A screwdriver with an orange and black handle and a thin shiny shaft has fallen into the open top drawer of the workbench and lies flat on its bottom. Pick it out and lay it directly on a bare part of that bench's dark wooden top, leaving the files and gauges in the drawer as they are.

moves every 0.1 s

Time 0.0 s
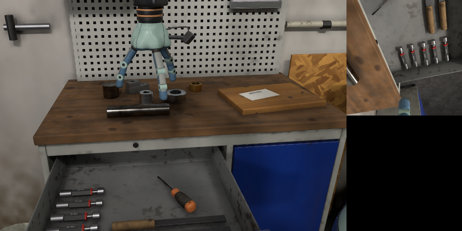C523 R487559439500600500438500421142t500418647i571541647m429541647e558468397

Rt500501500i499500500m501500500
R501501500t500512500i490494500m510494500
R501502500
R503504499500501500500t500510499i491495499m509495499
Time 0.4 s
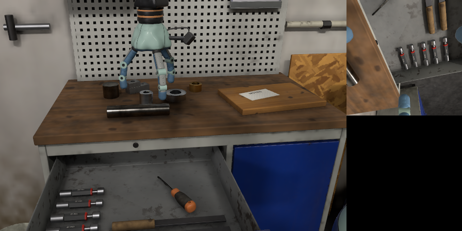C523 R488559439500600500438500421125t500429647i561535647m439535647e558468397

R505506498500502500500t500507499i491495499m509495499
R508508498500502500500t500506500i490495500m510495500
R510512498500503500500t500505500i490494500m510494500
R511515498500504500500t500506500i491495500m509495500
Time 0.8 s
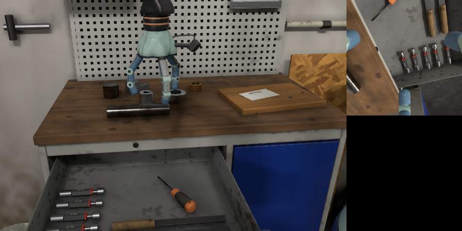C523 R491564438500600500435500424102t500437647i550529647m450529647e560467397

R511518498500504500500t500507500i496497500m504497500
R512522498500504500500t500508500i497498500m503498500
R512525498500504500500t500498500i498499500m502499500
R512528497500505500500t500506501i486492499m514492499
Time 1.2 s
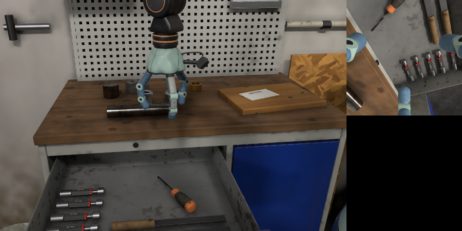C523 R497574437500600500430500428092t500442647i545526647m455526647e560467397

R512530497500505500500t500504500i499500500m501500500
R511533498500505500500t500505500m498501500
R511535500500506500500i506503500
R510537500500506500500
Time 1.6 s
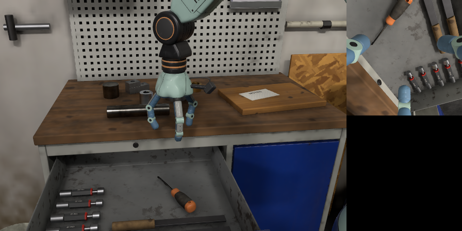C523 R502589436500600500424500435087t500448647i544526646m456525646e558470400

R509539499500505500500
R508540500500505500500
R506540501501505500500
R505539501501505500500
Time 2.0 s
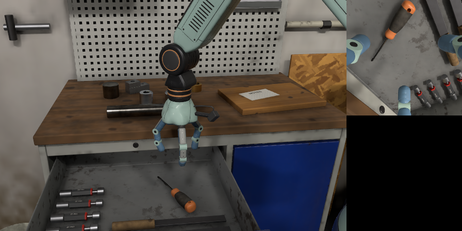C523 R505606436500600500419500441087t500448647i545526646m456526646e552476405

R504537500500504500500
R502533500500504500500
R501530501500504501500
R501526501
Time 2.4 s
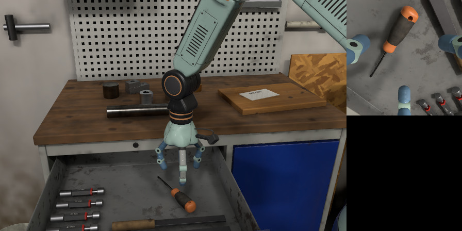C523 R506621437500600499416500446087t500448647i545526646m456526646e546485410

R501521501501502500500
R500516501
R499510501500501500500
R500505500
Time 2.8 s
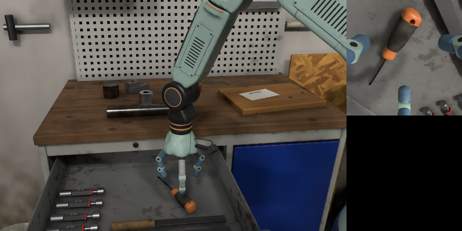C523 R506627437500600500415500447087t500448647i545526646m456526646e543490412

hold
hold
R500501500
R500502500
R500503500
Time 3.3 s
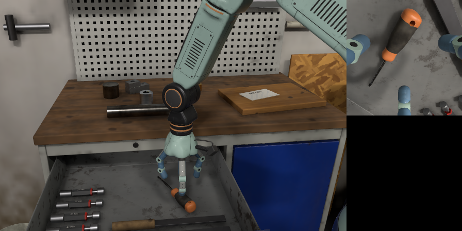C523 R506628437500600500415500447087t500448647i545526646m456526646e542490412

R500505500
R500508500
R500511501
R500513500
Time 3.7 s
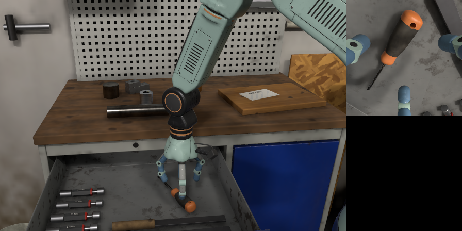C523 R506631437500600500415500447087t500448647i545526646m456526646e541493413

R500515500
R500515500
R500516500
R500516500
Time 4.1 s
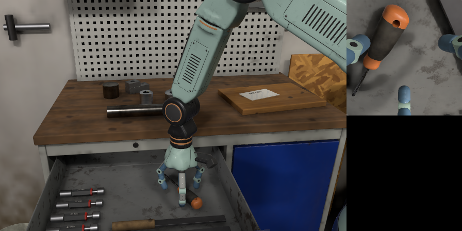C523 R506638437500600500415500447087t500448647i545526646m456526646e538498415

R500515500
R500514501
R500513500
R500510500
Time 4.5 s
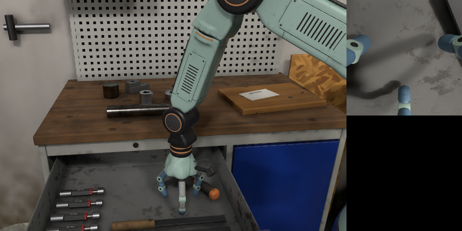C523 R506644437500600500415500447087t500448647i545526646m456526646e536503416

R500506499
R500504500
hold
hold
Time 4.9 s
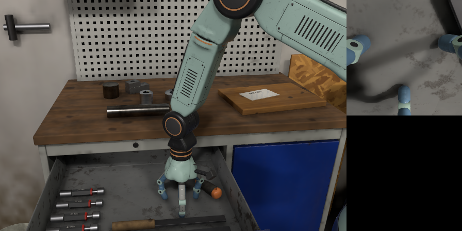C523 R506646437500600500415500447087t500448647i545526646m456526646e536504417

hold
R500498500t500494500i505503500m494503500
R500495500t500482500i515509500m484509500
R500492500
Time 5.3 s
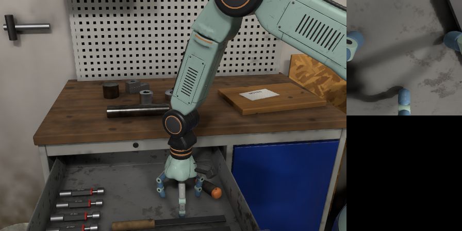C523 R506644437500600500415500447110t500436647i554531647m446531647e536503417

R500489500i510506500
R501486500
R501484501
R503484502
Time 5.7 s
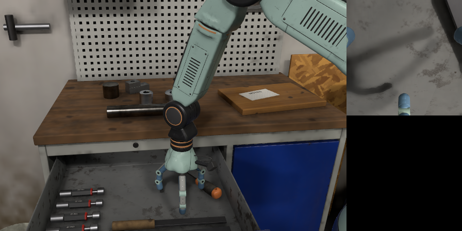C523 R506638437500600500415500447123t500430647i561535647m440534647e538499415

R505485503
R507488505500499500500
R509490508
R512494509
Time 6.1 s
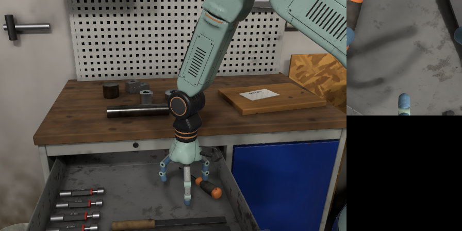C523 R510633440500600500416500446123t500430647i561535647m440534647e542494415

R513496510
R513498511
R513500511
R512502510
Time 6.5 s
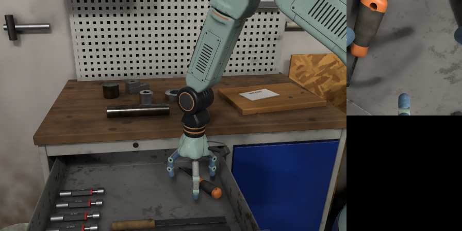C523 R515633445500600500416500447123t500430647i561535647m440534647e545493418

R511503508
R509504506
R506505505500499500500
R504505503
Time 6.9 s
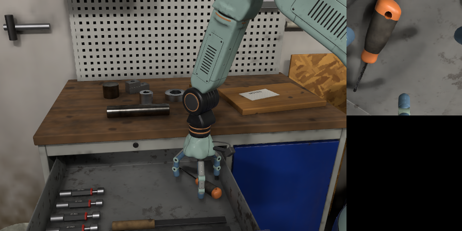C523 R518634447500600500416500446123t500430647i561535647m440534647e546494421

R502503502
R501502501
hold
hold
hold
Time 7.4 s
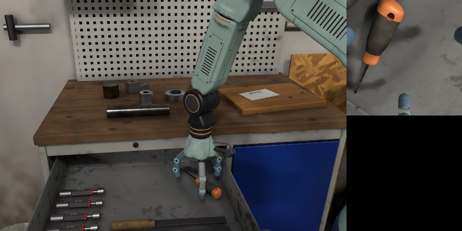C523 R519635448500600500416500446123t500430647i561535647m440534647e546494421

R500502500
R501504500
R501505500
R500505500
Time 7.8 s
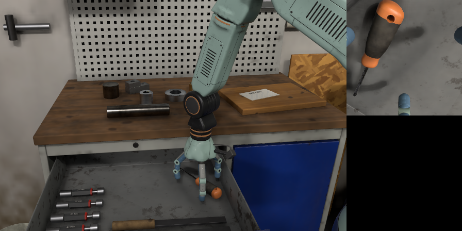C523 R519637448500600500416500446123t500430647i561535647m440534647e546495422

R499505500
R500506500
R500506500
R500505500
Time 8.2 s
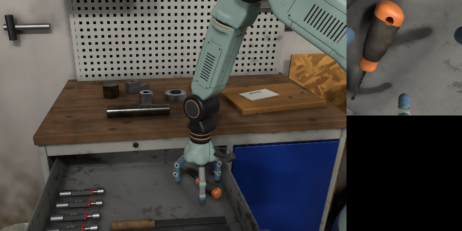C523 R519639448500600500416500446123t500430647i561535647m440534647e545497423

R500505500
R500505500
R500505500
R500505500
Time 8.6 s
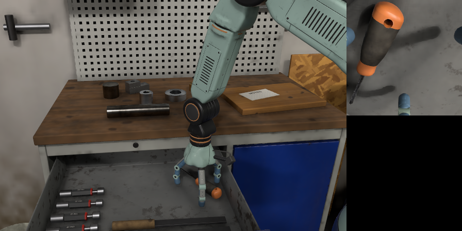C523 R519642448500600500416500446123t500430647i561535647m440534647e544499423

R500505500
R500506500
R500506500
R500505500
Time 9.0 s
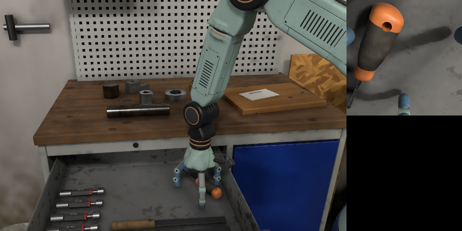C523 R519644448500600500416500446123t500430647i561535647m440534647e543501424

R500505500
R501505500
R501504500
hold
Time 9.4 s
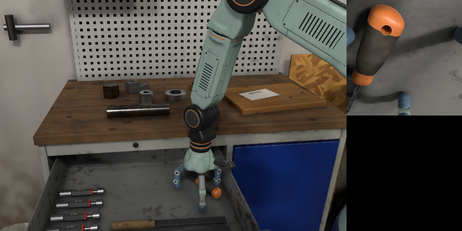C523 R519646448500600500416500446123t500430647i561535647m440534647e543503425

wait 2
Rt500506500i496498500m505498500
hold
Ri496498500m505497500
Ri496498500m504497500
Ri496498500m505497500
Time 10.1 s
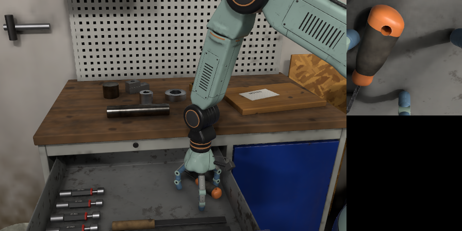C523 R519646448500600500416500446112t500436647i556533647m446531646e543503425

Rt500501500i496498500m505497500
Rt500503500i496497500m505497500
Rt500504500i496497500m505497500
Rt500504500i496497500m505497500
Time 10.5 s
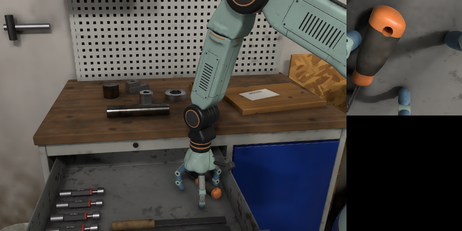C523 R519646448500600500416500446101t500439647i551530647m452528646e543503425

Rt500504500i496498500m505497500
Rt500504500i496498500m505497500
Rt500504500i496498500m505497500
Rt500504500i496498500m505497500
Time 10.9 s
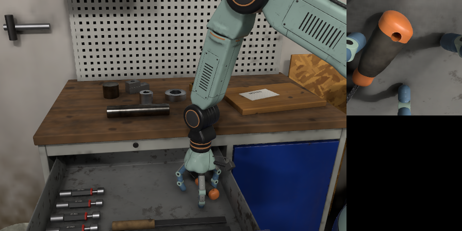C523 R519646448500600500416500446090t500444647i547527647m458524646e543503425

Rt500504500i496498500m504497500
Rt500504500i496498500m504498500
Rt500504500i496497500m504498500
Rt500505500i496497500m504498500
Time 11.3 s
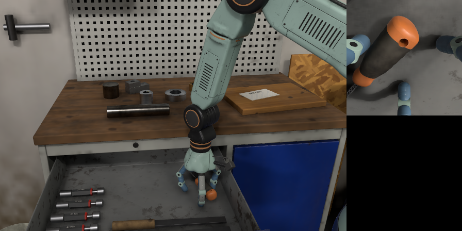C523 R519646448500600500416500446080t500448647i542524647m462522646e543503425

Rt500505500i496497500m504498500
Rt500505500i496498500m504498500
Rt500505500i495498500m504498500
Rt500505500i495498500m504498500
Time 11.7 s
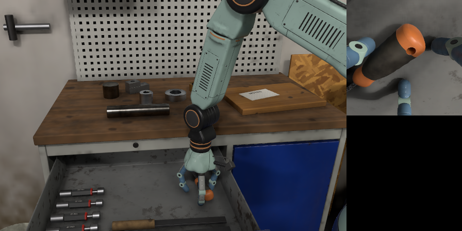C523 R519646448500600500416500446069t500455647i538522647m467519646e543503425

Rt500505500i496498500m504497500
Rt500505500i496497500m504497500
Rt500506500i496497500m504498500
Rt500506500i496497500m504498500
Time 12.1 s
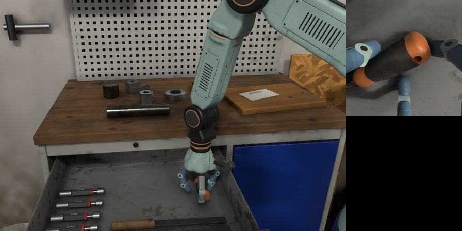C523 R519646448500600500416500446057t500461647i533519647m471516646e543503425

Rt500506500i495498500m504498500
Rt500500499i499500500m504498500
Rm504498500
Ri501500500m504498500
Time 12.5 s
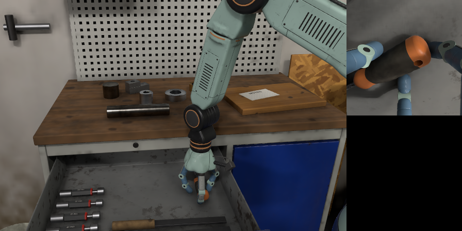C523 R519646448500600500416500446051t500463646i531518647m476514646e543503425

Rm504498500
Rm504497500
Rt500499500m504497500
Rm504497500
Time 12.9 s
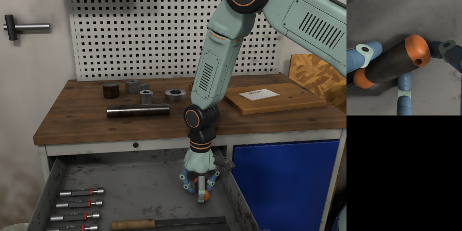C523 R519646448500600500416500446048t500462646i531518647m481511647e543503425

Rm504498500
Rm504498500
Rm504498500
Rm504498500
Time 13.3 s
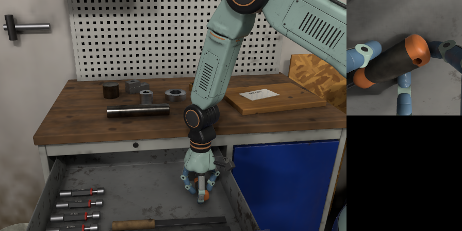C523 R519646448500600500416500446045t500461646i531518647m485508647e543503425

Rm504498500
Rm504497500
Rm505497500
Rm505497500
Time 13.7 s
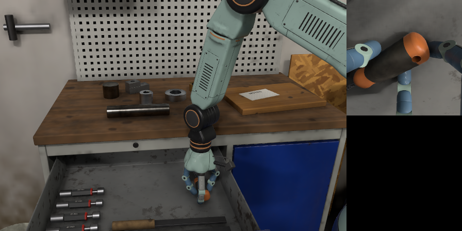C523 R519646448500600500416500446042t500461646i531518647m489506647e543503425

Rt500506499i492495497m507496495
Rt500514497i483490494m514492490
Rt500520494i478487490m518489485
Ri484491493m513487489
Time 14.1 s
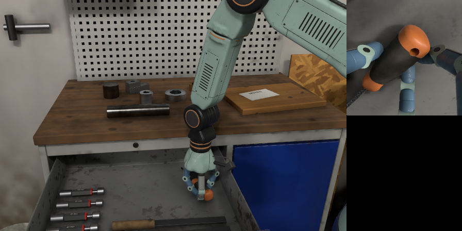C523 R519646448500600500416500446025t500465646i517510642m500507642e543503425

Rt500519494i492494497m508484493
Rt500519494i492495497m504483495
Rm503482494
Rm503481493
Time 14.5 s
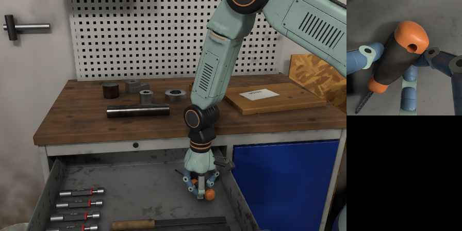C523 R519646448500600500416500446022t500466646i514509642m502507643e543503425

hold
Rt500518494m503480492
hold
Rm502479493
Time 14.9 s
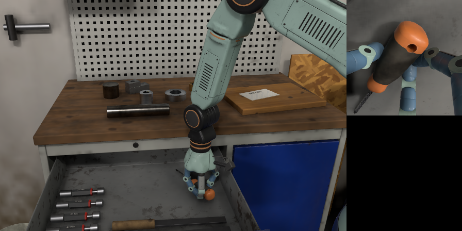C523 R519646448500600500416500446022t500465646i514508642m501506643e543503425

hold
hold
Rt501519494i494496497m502479492
hold
hold
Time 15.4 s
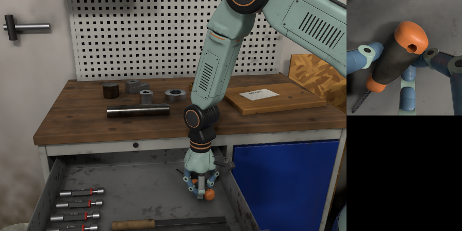C523 R519646448500600500416500446021t500465646i513508642m500506644e543503425

R500498500
R500497500
R500494500
R500492499
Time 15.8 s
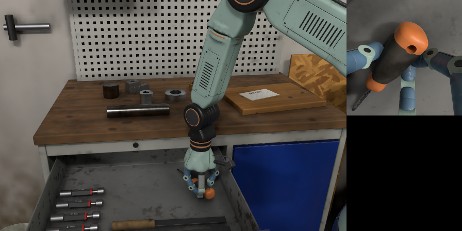C523 R519645448500600500416500446021t500464646i513508642m500506644e543502424

R499489498
R499488496
R499489494
R500490493
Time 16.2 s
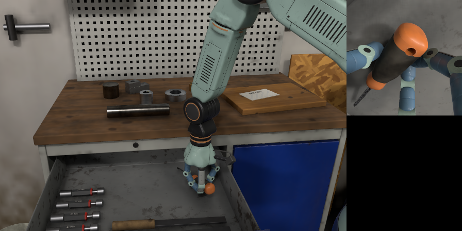C523 R519640446500600500416500446021t500464646i513508641m500505644e544497422

R500492493
R500494494
R500495496
R500497498
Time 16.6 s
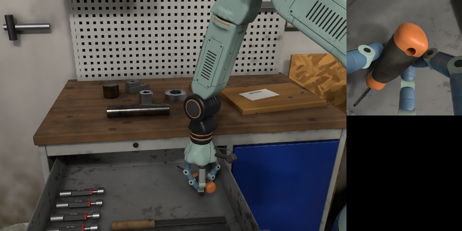C523 R519637444500600500416500446021t500464646i513508641m500505644e545495420

R500499499
hold
hold
R500500498
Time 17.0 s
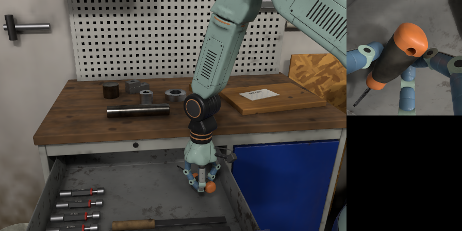C523 R519637443500600500416500446021t500464646i513508641m500505644e545494420

R500499496
R500498494
R500498491
R501497487500501500500
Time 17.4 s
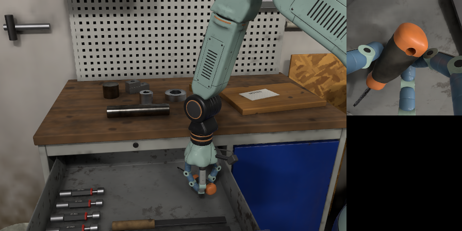C523 R519636440500600500416500446021t500464646i513508641m500505644e545493419

R501496485
R502495483
R502494482500501500500
R501491481
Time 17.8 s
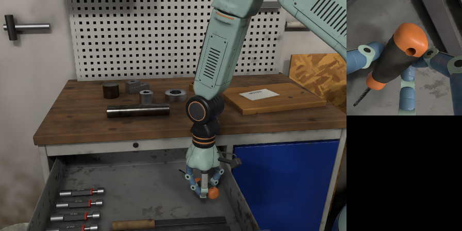C523 R520634432500600500415500447021t500464646i512508641m500505644e544490415

R502488481500501500500
R502486481500501500500
R502485481500501500500
R502482484500502500500
